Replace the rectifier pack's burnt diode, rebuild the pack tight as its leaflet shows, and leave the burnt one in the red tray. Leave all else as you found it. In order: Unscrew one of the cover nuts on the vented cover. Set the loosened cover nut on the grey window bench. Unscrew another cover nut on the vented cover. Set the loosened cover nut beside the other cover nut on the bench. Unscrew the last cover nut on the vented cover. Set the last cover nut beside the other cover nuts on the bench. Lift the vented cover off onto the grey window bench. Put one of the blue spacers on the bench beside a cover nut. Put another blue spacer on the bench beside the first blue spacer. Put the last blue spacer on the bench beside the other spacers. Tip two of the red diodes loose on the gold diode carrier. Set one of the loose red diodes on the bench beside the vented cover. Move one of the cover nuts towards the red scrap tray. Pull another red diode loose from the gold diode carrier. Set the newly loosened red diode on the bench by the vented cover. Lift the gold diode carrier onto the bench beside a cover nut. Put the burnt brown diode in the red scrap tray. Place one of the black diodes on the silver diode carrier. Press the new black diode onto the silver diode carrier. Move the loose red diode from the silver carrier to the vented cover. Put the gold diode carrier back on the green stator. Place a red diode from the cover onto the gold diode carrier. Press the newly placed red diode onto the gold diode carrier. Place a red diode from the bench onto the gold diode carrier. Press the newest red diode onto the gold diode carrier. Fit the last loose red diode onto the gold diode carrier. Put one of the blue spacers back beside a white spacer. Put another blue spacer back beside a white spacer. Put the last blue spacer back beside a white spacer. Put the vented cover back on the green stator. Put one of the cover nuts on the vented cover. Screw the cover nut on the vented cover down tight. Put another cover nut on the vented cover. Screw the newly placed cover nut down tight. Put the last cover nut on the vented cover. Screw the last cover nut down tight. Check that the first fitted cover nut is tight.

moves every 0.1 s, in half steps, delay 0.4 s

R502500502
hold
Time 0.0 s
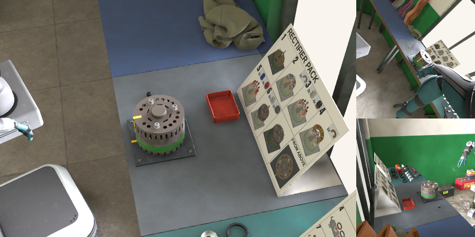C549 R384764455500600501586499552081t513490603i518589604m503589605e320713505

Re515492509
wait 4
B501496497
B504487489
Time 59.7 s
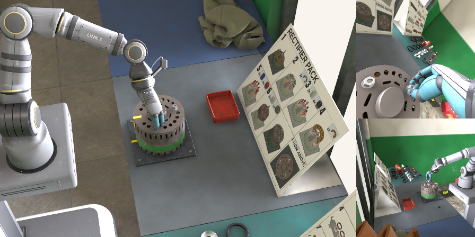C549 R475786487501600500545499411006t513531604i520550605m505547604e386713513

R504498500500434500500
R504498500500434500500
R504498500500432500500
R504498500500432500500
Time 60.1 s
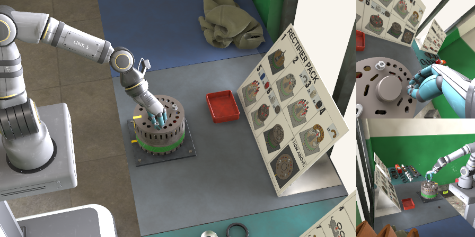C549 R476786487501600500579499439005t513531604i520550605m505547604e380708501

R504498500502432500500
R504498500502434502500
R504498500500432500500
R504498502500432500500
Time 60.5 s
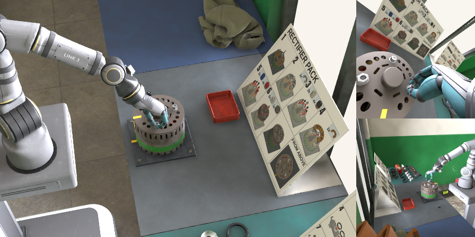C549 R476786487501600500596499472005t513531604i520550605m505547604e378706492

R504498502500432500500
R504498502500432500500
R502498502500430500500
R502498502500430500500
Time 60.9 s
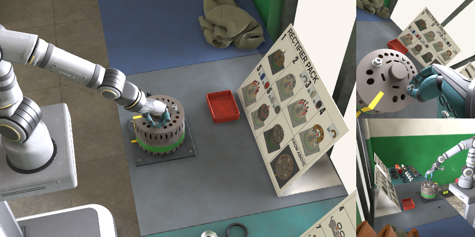C549 R476786487500600501599500515005t513531604i520550605m505547604e380704483

R502498502500430500500
R502498502500432500500
R502498502500432500500
R502498504500432500500
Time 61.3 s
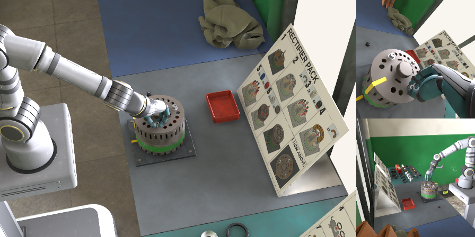C549 R476786488500600501580500560005t513531604i520550605m505547604e388705479

R502498504500430502500t502518493m500496499
R500498504500430502500
R500498502500432502500
R500498502500432500500e551520483
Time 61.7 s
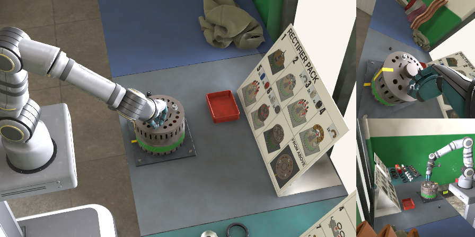C549 R476786488500600501548500588005t513530604i520550605m505547604e398706477

R500498502500432500500
R500498502500430500500
R500498502500430502500
R500498502500432502500t502516493
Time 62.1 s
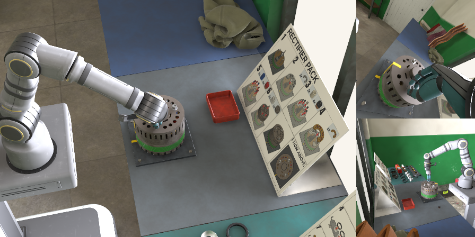C549 R476786488499600500506500600005t513530604i520550605m505546604e408710475

R498498502500432502500
R498498502498432500500
R498498500498432500500
R498498500498432500500t502518493
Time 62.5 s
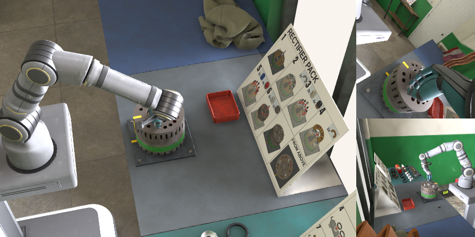C549 R476786489499600500468500595005t513530604i520550605m506546605e414713474

R498498500500432502500
R498498500500432500500
R498496500498434500500
R498496500498444500500
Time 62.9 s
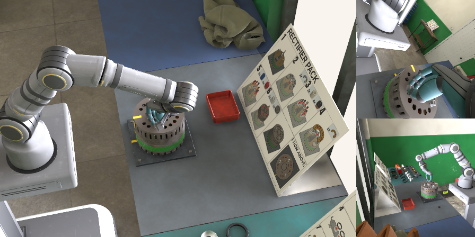C549 R476786489499600500431500572005t513530604i520550605m506546604e421717474

R498496498498456500500
R498496498500474500500
R498494498t501516494
hold
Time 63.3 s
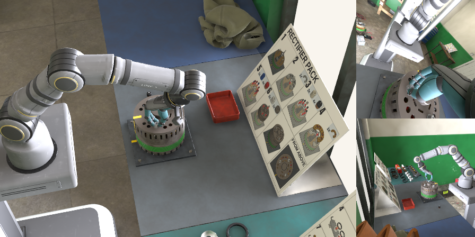C549 R475786489499600500407500537005t513531604i520550605m505546604e426721476

R500494498498500500500
hold
hold
Rt501515495i498491497m499498499
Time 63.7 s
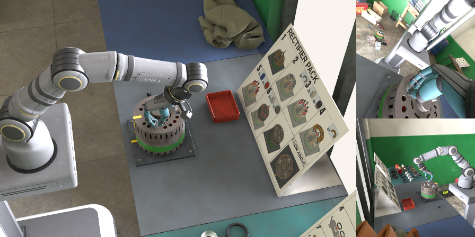C549 R475785489499600500402499517005t513531604i520550605m505546604e427722478

Rt501511496i499494498
Rt500504499i500498500m500499500
Rt500499500i500501500m501500500
Rt500499500m501501500
Rt500498499i500502499m500502499
Rt500498500i500502500m500503500
Rt500495500i500505500m500508500
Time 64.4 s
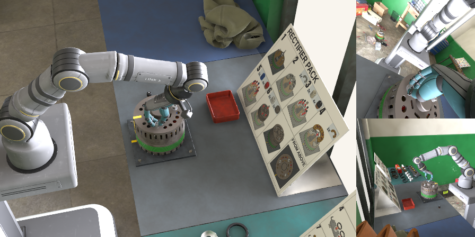C549 R475785489499600499402499517006t513531604i520551605m505547605e427722478

Rt500495500i500504500m500508500
Rt500496500i500502500
Rm500502500
hold
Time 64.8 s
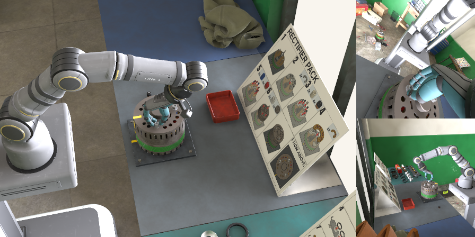C549 R475785488499600499402500517011t513528604i520553605m505549605e427722478

hold
hold
hold
R500492500500506500500
R500486500500514500500
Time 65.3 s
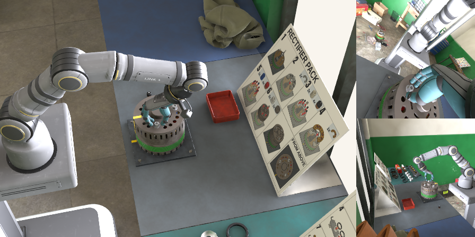C549 R475785488499600499402500517020t513523604i520556605m506556605e427722478

R500482498500526500500
R500484498500540500500
R500490498500566500500
R500496498500592500500
R500498498502610500500
R500498498502616500500
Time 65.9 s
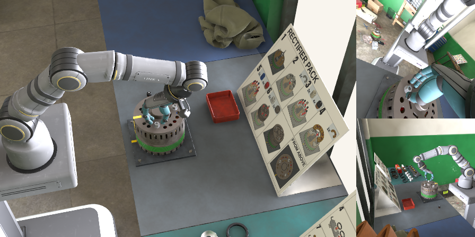C549 R475783489499600499404500528020t513523604i520556605m506556605e425721477

R500498498502616500500
R500498498500616500500
R500498498500616500500
R500498498500616500500
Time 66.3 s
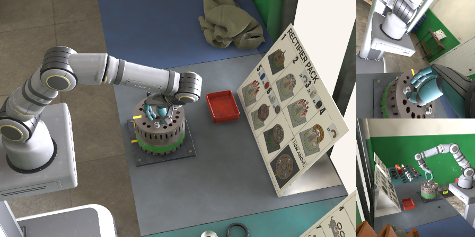C549 R475782489499600499429500570020t513523604i520556605m506556605e421717474

R500500498500616498500
R500500500500616498500
R500500498500616500500
R500500498500616500500
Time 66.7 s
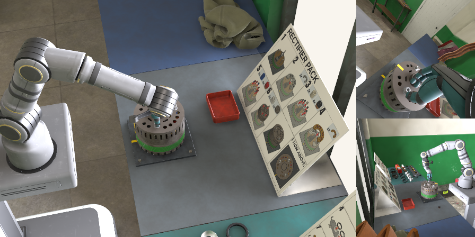C549 R476782489498600500505500600020t513523604i520556605m506556605e403708475

R500500500500612500500
R500498500500608498500
R502496500500602498500e453504551
R502496502500598498500
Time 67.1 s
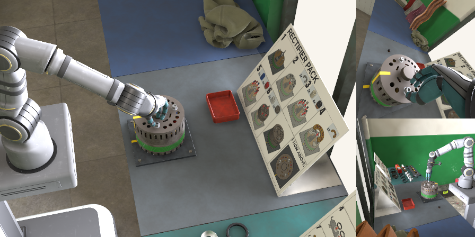C549 R476782488499600501565500576020t513523604i520556605m506556605e390705479

R502500502500600500500
R502498502500608500500e501524604
R502498500498614498500
R502502500498618500500
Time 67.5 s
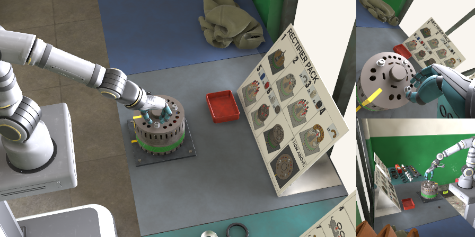C549 R476782487500600502599500516020t513523604i520556605m506556605e378704484

R500504500500618500500e550556616
R502504500500618500500
R500502502500616500500
R502502502500616500500
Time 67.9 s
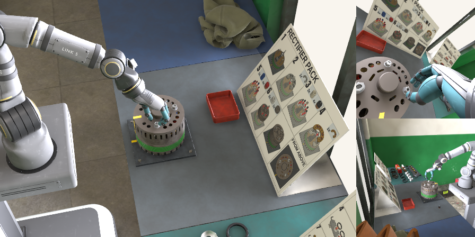C549 R476781487501600501587500451020t513523604i520556605m506556605e377708502

R502500500500616500500
R502502500500616500500
R502502500502604502500e594544494
R502506498502578502500
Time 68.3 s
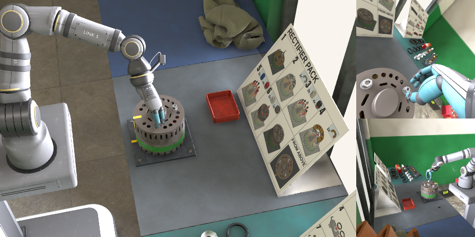C549 R475781487502600500530499405020t513523604i520556605m506556605e388719522

R500508498502552500500
R500512498500532500500
R500514500500520500500
R502512498
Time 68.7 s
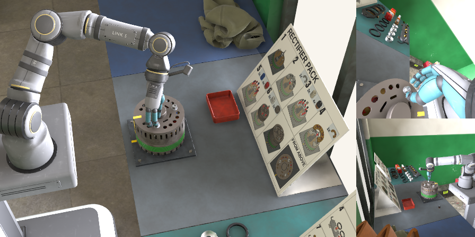C549 R475782488501600498453499412020t513523604i520556605m506556605e410732526

hold
R500502498
hold
hold
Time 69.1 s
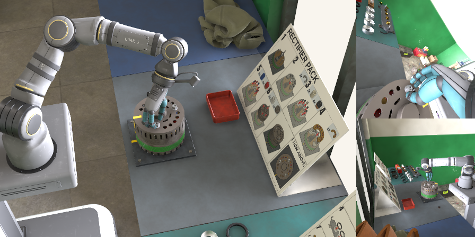C549 R475785488500600498436499423020t513523604i520556605m506556605e414735526

Rt500501500i500498500m500499500
Rt500504500i500495500m500496500
hold
Ri500495500m500496500
Rt500503500i500496500m500496500
Rt500503500i500498500m500496500
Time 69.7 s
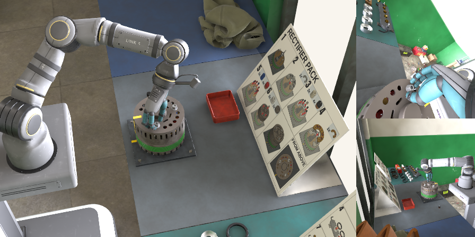C549 R474785488500600498435499424020t513523604i520556605m506556605e414735526

Ri499500500
Rt500503499i499496499m500499499
Rt501507498i499494498m500498499
Rt501508497i499493497m499498498
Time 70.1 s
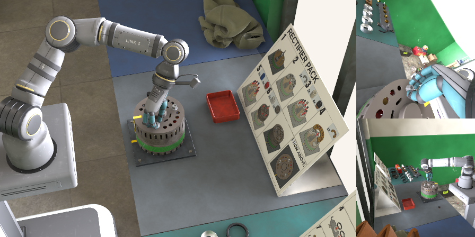C549 R474785488500600498436499424011t513527604i520551606m506551605e414735526

Rt501509497i499492498m499496499
Rt501511496i498491497
Rt501511496m500497499
Rt501512496i498490497m500497499
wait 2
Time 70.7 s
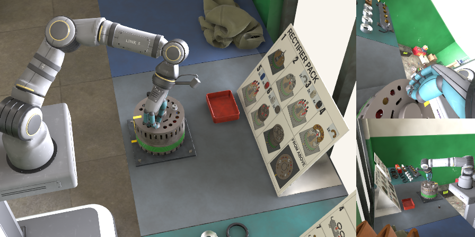C549 R474785488500600498436499424006t513530604i520550606m505547604e414735526

hold
R502500498502488500500
R500500498502474500500
R500500498500454500500t502510497i498491497m500498499
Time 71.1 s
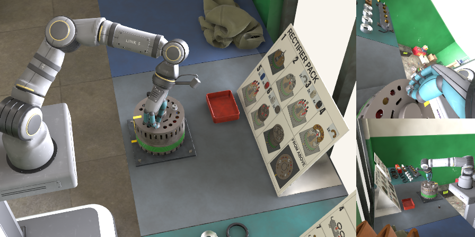C549 R474785488500600498435499424005t512530604i520550606m505546604e414735526

R500500498500442500500e450470505
R502500498500434500500
R502500500500432500500
R502500500500432500500t502510497i499492497m500499500
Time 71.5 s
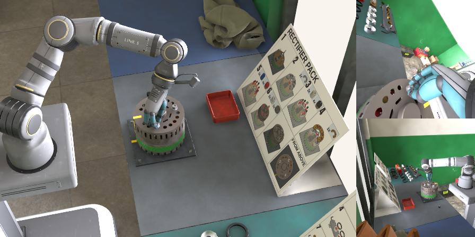C549 R475785488501600499441500419005t512530604i520550606m505546604e412734526

R502500500500434500500t502509497
R502500500500434500500t502510497i499491497m500498499
R502500498500432500500t502511496
R502500498500432500500t502512496i498490496m500497498
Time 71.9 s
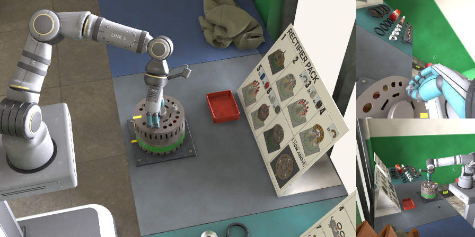C549 R475785487501600499482500402005t512530604i520550606m505546604e399727527

R502500498500432500500
R502500500500432500500
R502500500500432500500t503512496
R502500500500434500500t503513495m500496498
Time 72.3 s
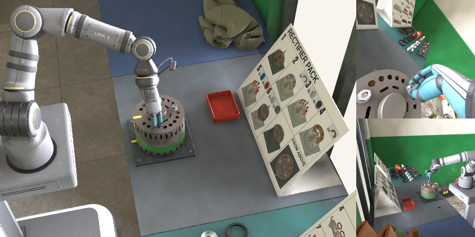C549 R475785487501600500520499402005t512530604i521549606m505546604e392722524

R502500500500434500500t503514495i497490496
R502500500502434500500i497489496
R504500500502432500500t504515494
R504500500500432500500
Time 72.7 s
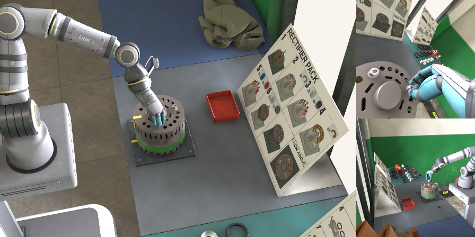C549 R475785487501600500560499420005t511530604i521549605m505546604e383714515

R502500500500432500500
R502500502500434500500
R502498502500434500500
R502498502500432500500
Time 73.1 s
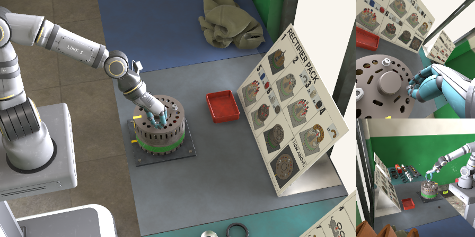C549 R476785487501600501588499452005t511530604i520549606m505546604e379708501

R502498502500432502500
R502500502500432502500
R502500502500432500500t503511496i498490496m500497499
R502498502500430500500t504513496
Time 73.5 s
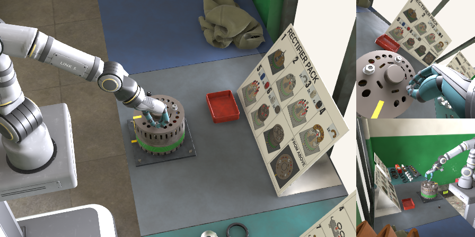C549 R476785487501600501600499493005t512530604i520549606m505546604e378705488

R502498502500430500500t503512496
R502498502500430500500t504513495
R502500502502432500500t504515494i498490496
R502500502500432500500t504514495
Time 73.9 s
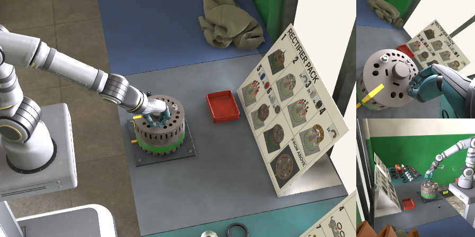C549 R476785487500600501593500536005t512530604i520549606m505546604e382704482

R500498502500432500500t503515495
R500498502500432500500t503516494
R500498502500432500500
R500498502500432500500t503515495
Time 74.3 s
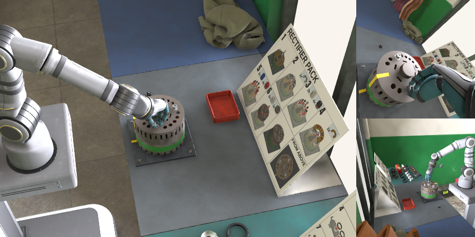C549 R476785488499600501569500572005t512529604i520549605m505546604e390705479

R500498502500432500500
R500498502500432500500
R500498502500432500500t503514495i498491497m500499499
R500500502498432500500t503513495e549524485
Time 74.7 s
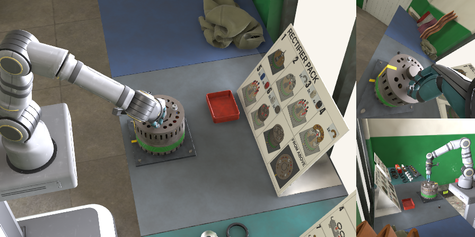C549 R476785488499600501532499595005t512529604i520549605m505545604e400707476

R500500502498432500500t502512496i499492497
R500498500498432500500i499492497
R500498500500432500500t502515495i498491497
R500498500500432500500t502516494i498490496
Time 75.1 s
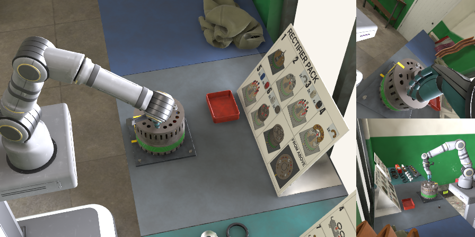C549 R476785489499600501489499599005t512529604i520549605m505545604e410711474

R500498500498432500500i498489496m500498499
R500500502498432500500
R500500502498432500500
R500498500498432500500t502514495i497490496m500498500
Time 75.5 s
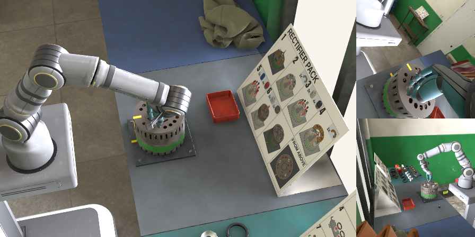C549 R475785489499600500448499585005t513529604i520549605m505545603e417715473

R500498500498434500500
R500498500498444500500
R500498500498458500500t501513496i498492498m500497499
R500496500500476498500t500512497m500498499
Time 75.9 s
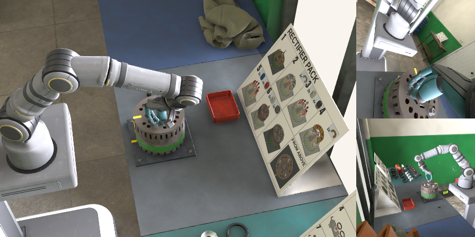C549 R475785489499600500414499551005t512530604i521548606m505545603e425720475

R500494500t500511497i498493498
Rt499508497i498494497m501500499
R500496500498500500500t499506498i499495498m501501500
Rt499504498i499495498m501502500
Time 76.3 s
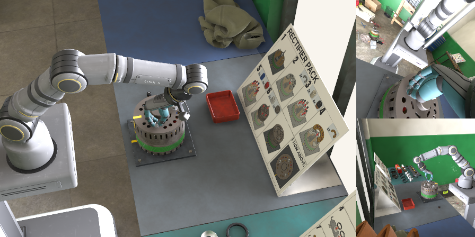C549 R475785488499600499403499522004t514530604i520549606m505545604e427722476

Rt499504499i499495499m500501501
Rt499505498
R500496500m500499500
Rt500502499i500498499m500500499
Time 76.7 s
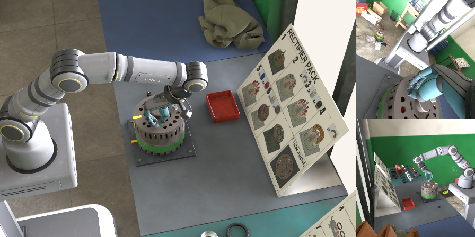C549 R475785488499600499402499518006t514529604i521550606m505546604e427722477

Rt500499500i500501499
Rt500498501i500502500m500502500
Rt500498500i500502500m500503500
Rt500497500i500503500m500503500
Rt500495500i500506500m500506501
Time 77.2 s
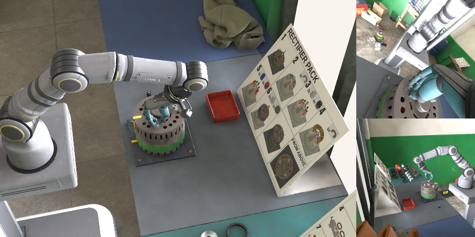C549 R475784488499600499402499518007t513529604i521550606m505546604e427722477

Rt500496500m500506501
Ri499503499m500505501
Rm500503501
hold
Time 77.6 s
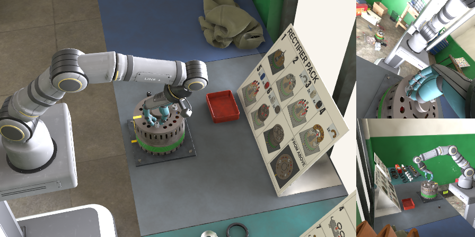C549 R475784489499600499402499518013t513526604i521553606m505549604e426722477

Rm500501500
hold
hold
R500494500500504500500
